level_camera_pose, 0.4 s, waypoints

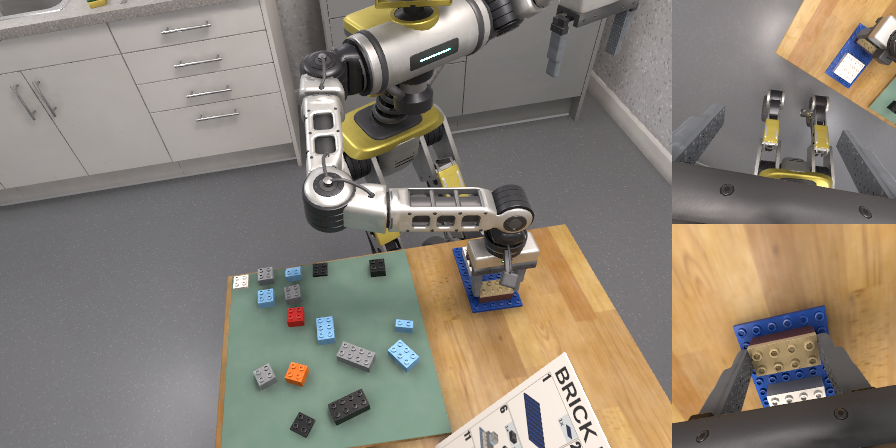R 207 782 545, 0 100 0, -100 0 -8, 63. L 354 437 744, 0 100 0, -92 0 -40, 110. Base. Camera 823, -9 72 69, 99 13 0
R552696386500600500400500492063 L589609436500600500408500460110 B500500500

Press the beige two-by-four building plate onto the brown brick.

R552696386500600500400500493078
